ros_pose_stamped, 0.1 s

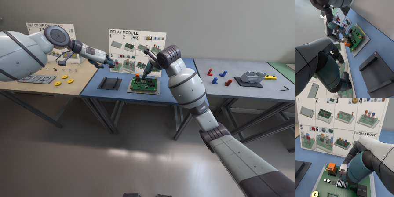R 779 43 85, 1 53 -85, 99 -13 -7, 11, tips 22 35 153, 23 77 155, 9 56 79. L 780 285 135, 49 -6 -87, 2 100 -6, 17, tips 25 -32 133, 25 -85 135, 9 -54 92. Base. Camera 227 3 494, 64 2 -77, 4 -100 0
right_pose: {position: {x: 0.7792, y: 0.0430, z: 0.0851}, orientation: {x: -0.730, y: -0.626, z: -0.183, w: 0.203}}
right_gripper: {position: 0.0112}
right_thumb: {thumb_x: 0.0216, thumb_y: 0.0351, thumb_z: 0.1528}
right_index: {index_x: 0.0235, index_y: 0.0774, index_z: 0.1545}
right_middle: {middle_x: 0.0091, middle_y: 0.0561, middle_z: 0.0788}
left_pose: {position: {x: 0.7795, y: 0.2849, z: 0.1350}, orientation: {x: 0.001, y: 0.967, z: -0.033, w: 0.254}}
left_gripper: {position: 0.0171}
left_thumb: {thumb_x: 0.0246, thumb_y: -0.0318, thumb_z: 0.1330}
left_index: {index_x: 0.0254, index_y: -0.0847, index_z: 0.1348}
left_middle: {middle_x: 0.0086, middle_y: -0.0539, middle_z: 0.0925}
base: {forward: 0.0000, left: 0.0000, turn_left: 0.000}

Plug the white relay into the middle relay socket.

right_pose: {position: {x: 0.7790, y: 0.0420, z: 0.0780}, orientation: {x: -0.731, y: -0.623, z: -0.179, w: 0.212}}
right_gripper: {position: 0.0000}
right_thumb: {thumb_x: 0.0247, thumb_y: 0.0637, thumb_z: 0.1433}
right_index: {index_x: 0.0285, index_y: 0.0498, index_z: 0.1440}
right_middle: {middle_x: 0.0091, middle_y: 0.0551, middle_z: 0.0798}
left_pose: {position: {x: 0.7799, y: 0.2851, z: 0.1346}, orientation: {x: 0.001, y: 0.967, z: -0.033, w: 0.254}}
left_gripper: {position: 0.0172}
left_thumb: {thumb_x: 0.0248, thumb_y: -0.0317, thumb_z: 0.1329}
left_index: {index_x: 0.0254, index_y: -0.0846, index_z: 0.1348}
left_middle: {middle_x: 0.0086, middle_y: -0.0539, middle_z: 0.0926}
